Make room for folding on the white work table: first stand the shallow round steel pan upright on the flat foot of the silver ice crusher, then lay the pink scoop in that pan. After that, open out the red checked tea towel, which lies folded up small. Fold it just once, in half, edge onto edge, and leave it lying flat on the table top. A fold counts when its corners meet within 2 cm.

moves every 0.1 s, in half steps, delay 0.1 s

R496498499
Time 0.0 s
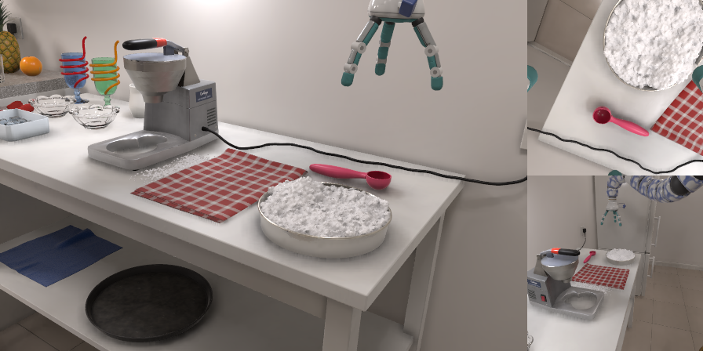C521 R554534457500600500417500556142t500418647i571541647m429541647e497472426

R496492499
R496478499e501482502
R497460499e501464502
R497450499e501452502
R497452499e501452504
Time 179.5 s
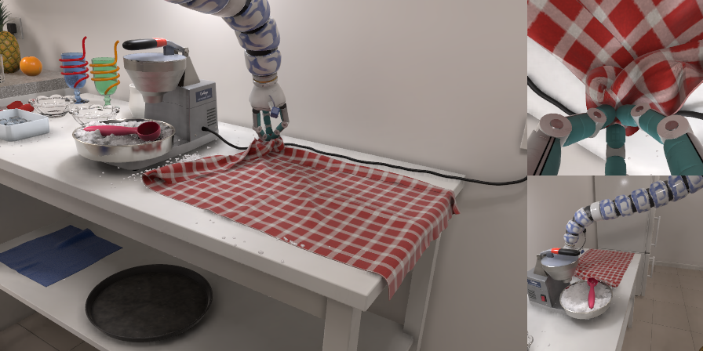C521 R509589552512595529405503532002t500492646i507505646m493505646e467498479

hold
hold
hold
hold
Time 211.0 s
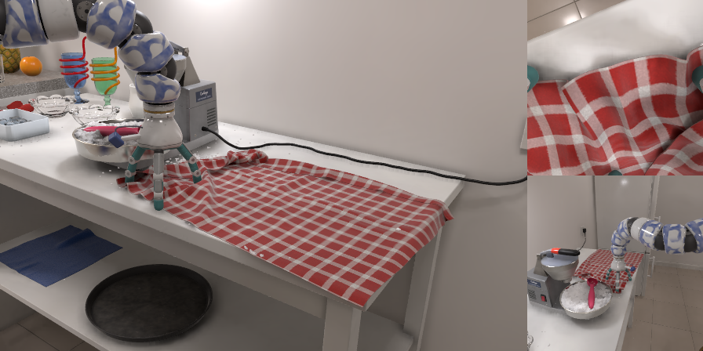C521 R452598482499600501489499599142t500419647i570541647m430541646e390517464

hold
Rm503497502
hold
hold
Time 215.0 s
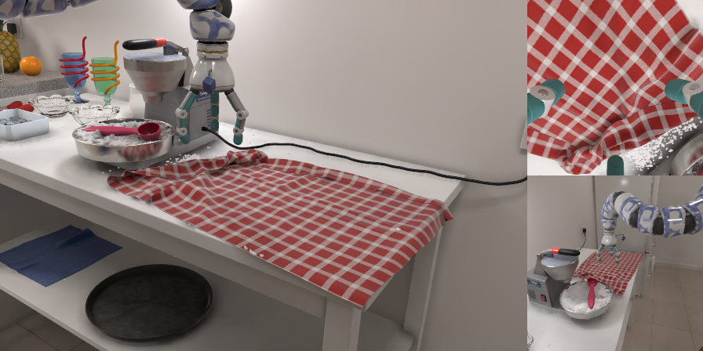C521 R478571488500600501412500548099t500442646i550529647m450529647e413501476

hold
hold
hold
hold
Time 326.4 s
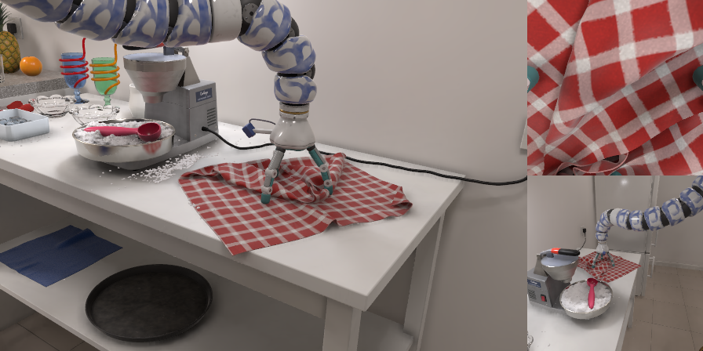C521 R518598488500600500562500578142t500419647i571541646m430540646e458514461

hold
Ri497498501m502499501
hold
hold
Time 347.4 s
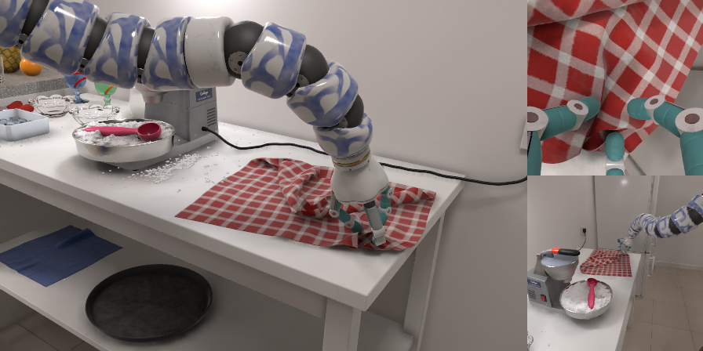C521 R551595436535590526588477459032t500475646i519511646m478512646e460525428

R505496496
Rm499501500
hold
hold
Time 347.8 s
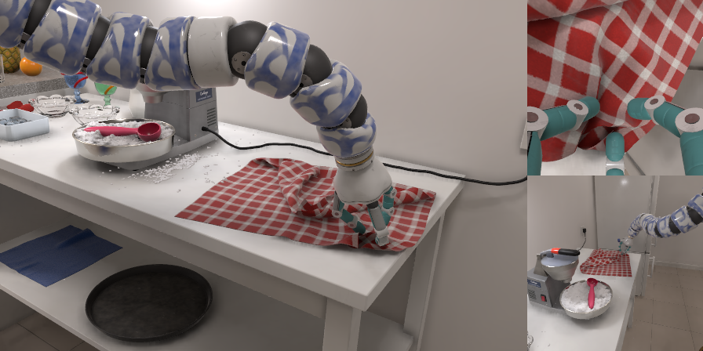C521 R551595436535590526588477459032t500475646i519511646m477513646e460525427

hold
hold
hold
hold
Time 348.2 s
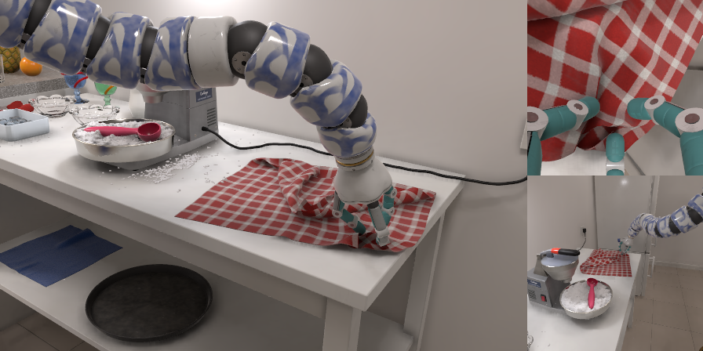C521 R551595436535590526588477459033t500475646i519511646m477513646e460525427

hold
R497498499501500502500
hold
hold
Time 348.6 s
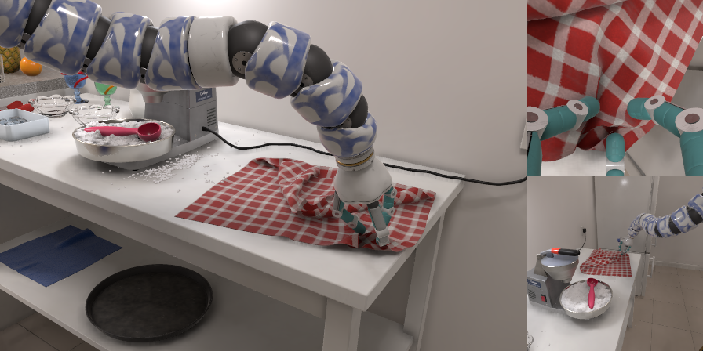C521 R551595436535590526588478459033t500475646i519511646m477513646e461525427

hold
hold
hold
hold
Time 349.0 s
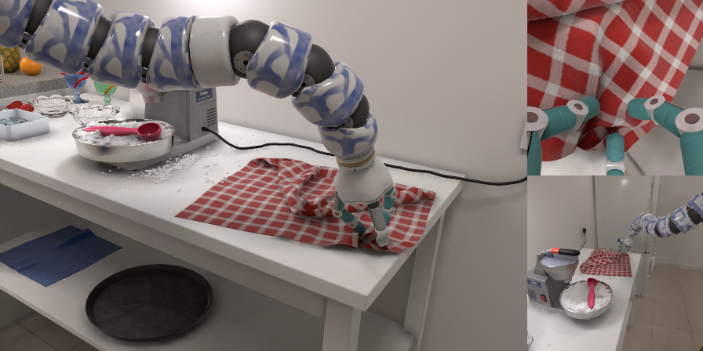C521 R551595436535590526588478459033t500475646i519511646m477513646e461525427

hold
hold
hold
hold
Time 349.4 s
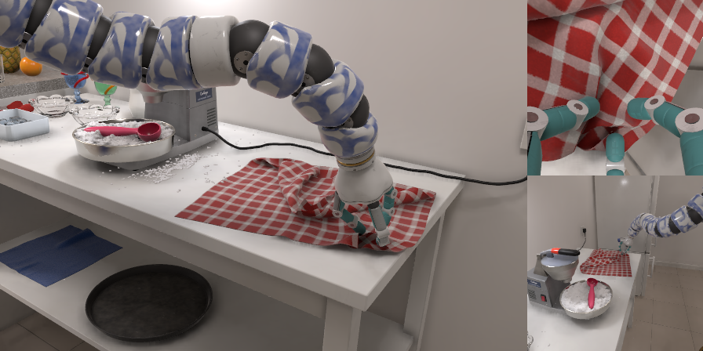C521 R551595436535590526588478459033t500475646i519511646m477513646e461525427

hold
hold
hold
hold
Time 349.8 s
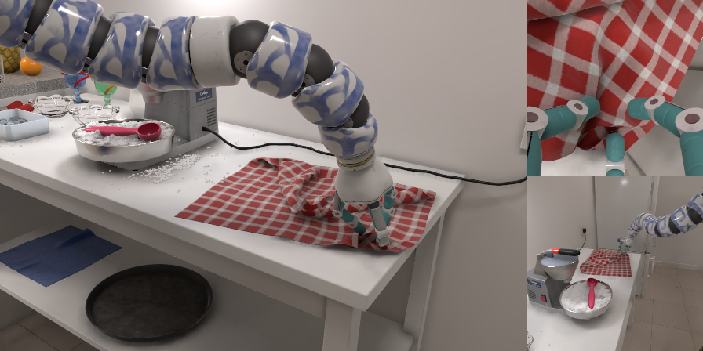C521 R551595436535590526588478459033t500475646i519511646m477513646e461525427

hold
hold
hold
hold
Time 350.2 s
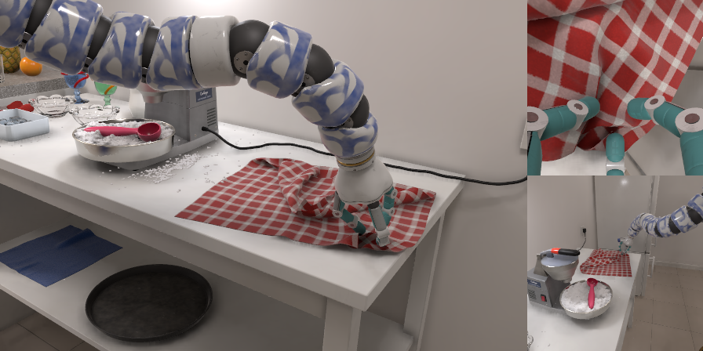C521 R551595436535590526588478459033t500475646i519511646m477513646e461525427

hold
hold
hold
hold
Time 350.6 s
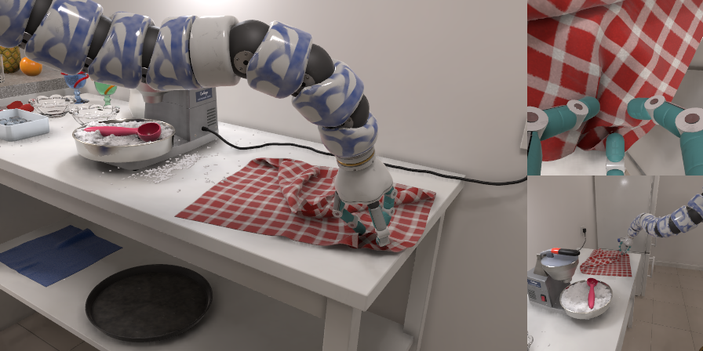C521 R551595436535590526588478459033t500475646i519511646m477513646e461525427

hold
hold
hold
hold
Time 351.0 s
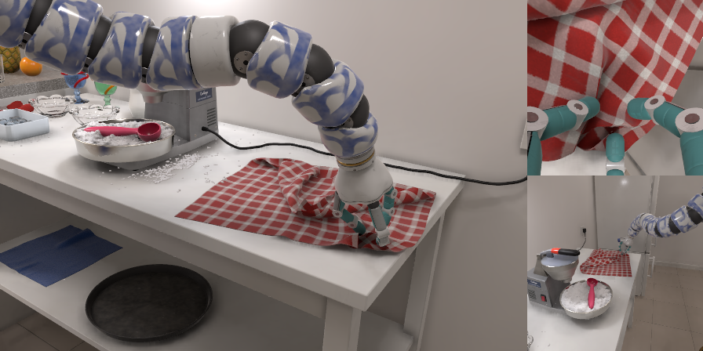C521 R551595436535590526588478459033t500475646i519511646m477513646e461525427

hold
hold
hold
hold
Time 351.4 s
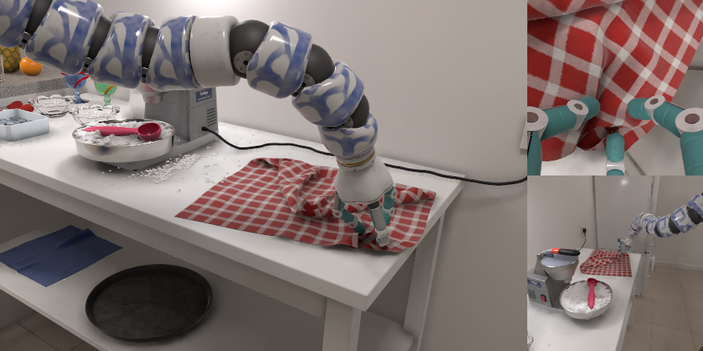C521 R551595436535590526588478459033t500475646i519511646m477513646e461525427

hold
hold
hold
hold
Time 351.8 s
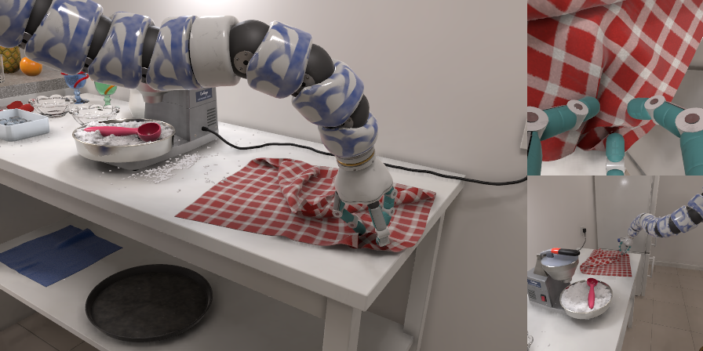C521 R551595436535590526588478459033t500475646i519511646m477513646e461525427

hold
R498492501t500499500i502501501
R498486501t500495500i506504501m497502500
R498482501t500491501i510506501m493504501
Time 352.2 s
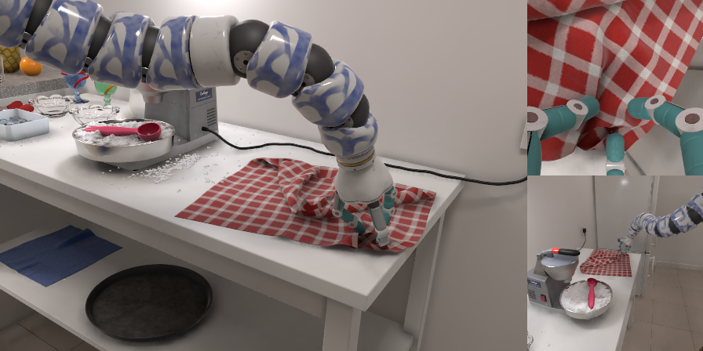C521 R551594436535590526588478459039t500472646i522513646m476514646e461524427

R497478499t500490500i510506500m492504500e501486508
R497476499i507504500m494503500
R497474499t500497500
R496476501
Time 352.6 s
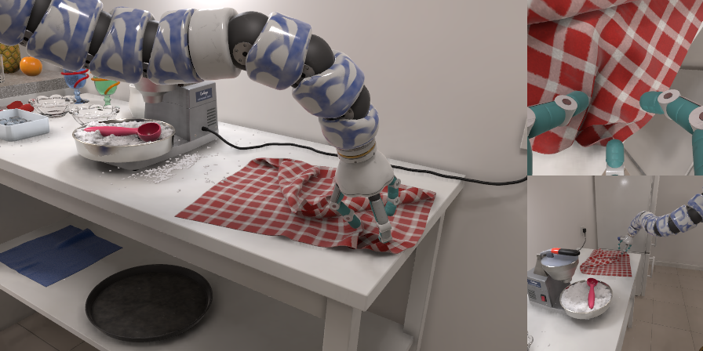C521 R551591436535590526588478459056t500464646i530517647m469518646e461522429

R498476501
R498480501
R498484501
R497490499
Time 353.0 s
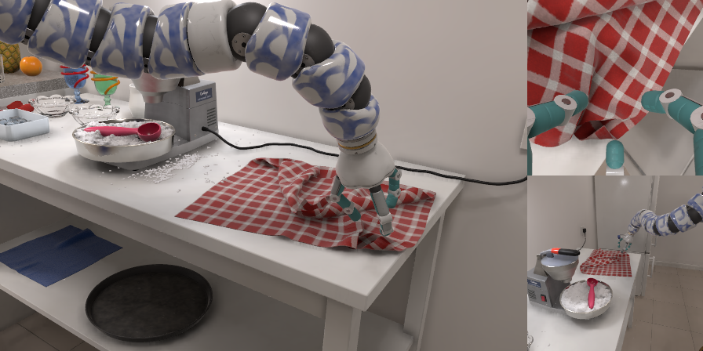C521 R551588436535590526589478459056t500464647i531518647m469518646e461521429

hold
R497496499
hold
hold
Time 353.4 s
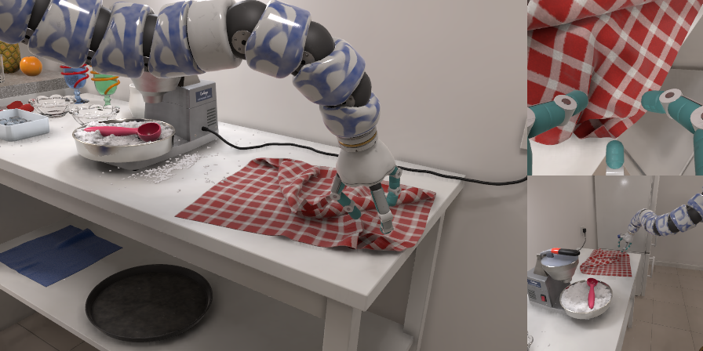C521 R551588436535590526588478459056t500464647i531518647m469518646e461521429

hold
hold
hold
hold
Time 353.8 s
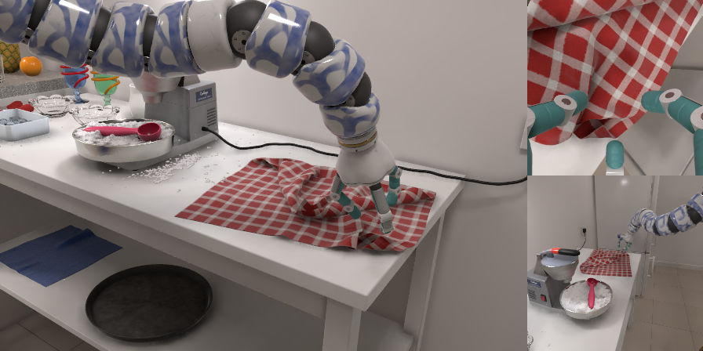C521 R551588436535590526589478459056t500464647i531518647m469518646e461521430

hold
hold
hold
hold
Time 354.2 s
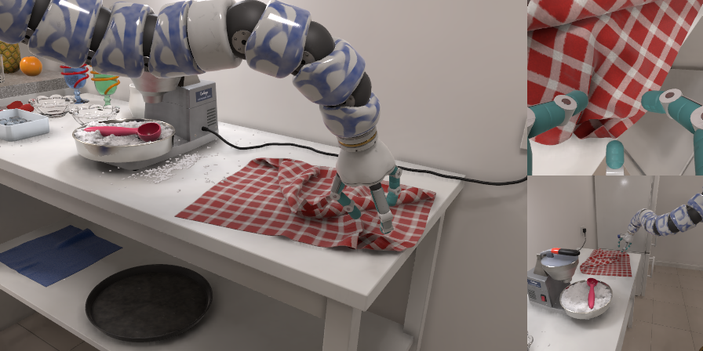C521 R551588436535590526589478459056t500464647i531518647m469518646e461521430

hold
hold
hold
hold
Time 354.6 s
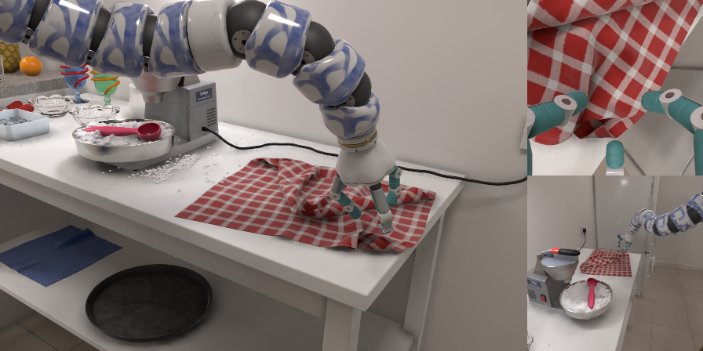C521 R551588436535590526588478459056t500464647i531518647m469518646e461521429

hold
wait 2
R496498501496494501500
R497498503492488503500
R496498506487480506500
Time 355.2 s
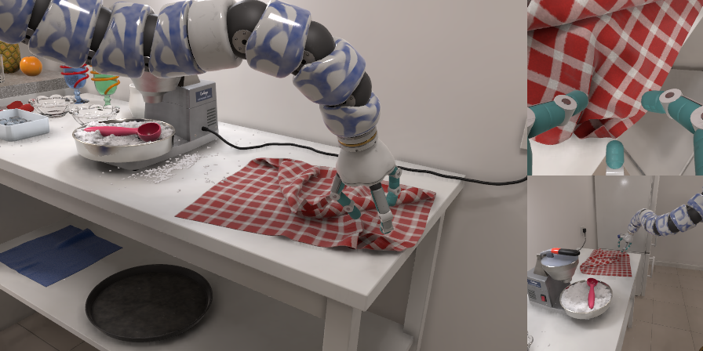C521 R551588436533591525590478463056t500464647i531518647m469518646e462521429

R496500506484476508500
R494500506484472510500
R493500505482472510500
R492502507482472510500
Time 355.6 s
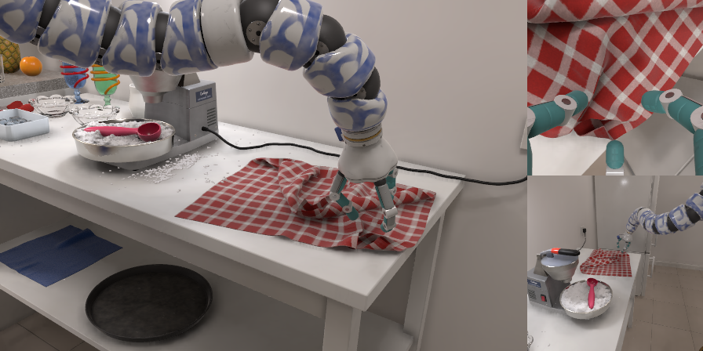C521 R550588437525595521596480479056t500464647i531518647m469518646e466520429

R491502510482472510500
R493502511484472510500
R494500508484472510500
R496500506482472510500
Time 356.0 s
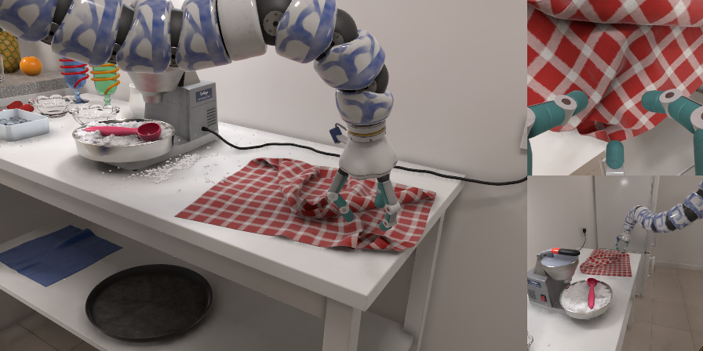C521 R550589439517597516598483494056t500464647i531518647m469518646e471518430

R492500507482472510500
R492500507482472510500
R493500509484472510500
R494500508482472510500
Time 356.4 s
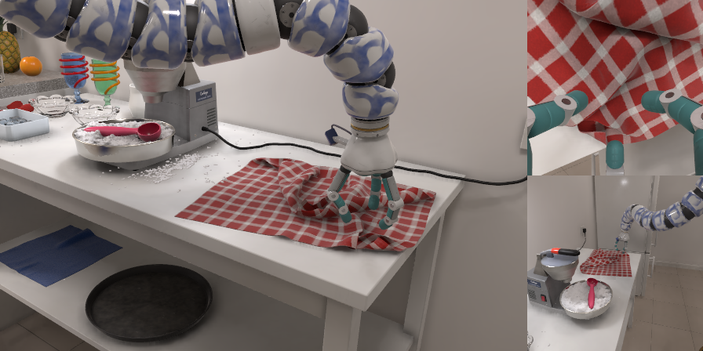C521 R548590440509599507599490513056t500464647i531518647m469518646e475516431

R494502508482472510500
R493502509482472510500
R493500509484472510500
R493500509484472510500
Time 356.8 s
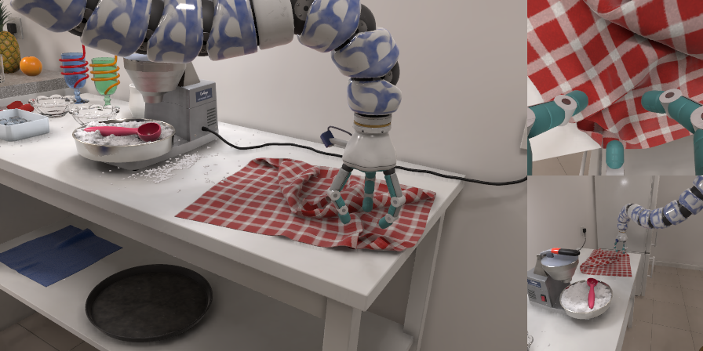C521 R548590441503600499596498530056t500464647i531518647m469518646e479514434

R494502506484474510500
R493514505488478508500
R494524502491486505500
R495532498
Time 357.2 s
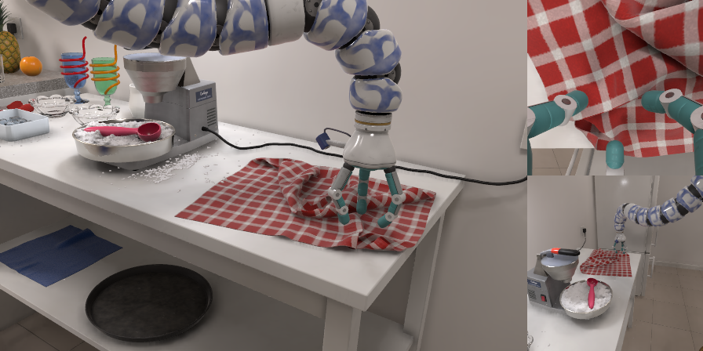C521 R547593442499600492592504540056t500464647i531518647m469518646e482513436

R495534491
R495524479
R495512466
R496502457
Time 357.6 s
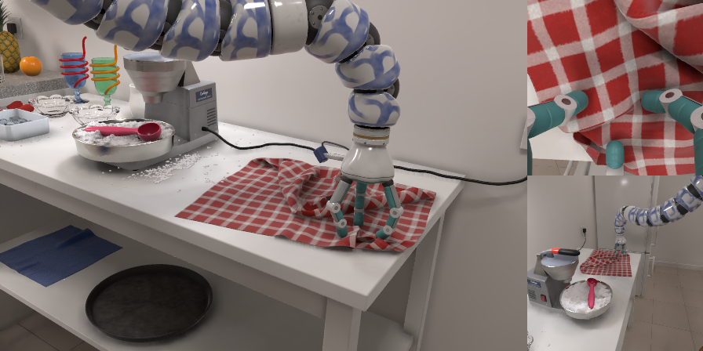C521 R546597439499600491591505541056t500464647i531518646m469518646e482515434

R494500451500500500500
R491500450
R491502450
R491502450
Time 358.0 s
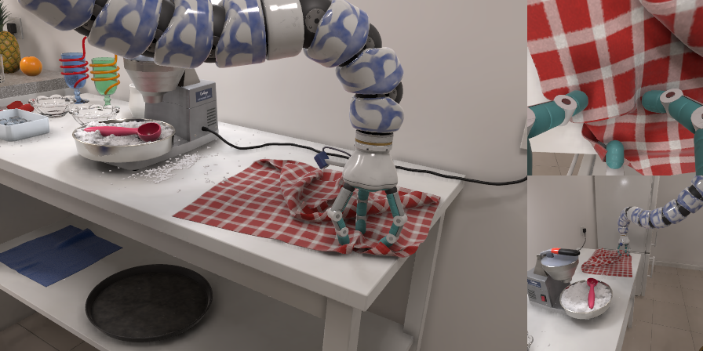C521 R546597430499600492591504541056t500464647i531518646m469518646e481517430

R492500452e495504480
R491492456
R488480466i501500501
R487460486500502500500
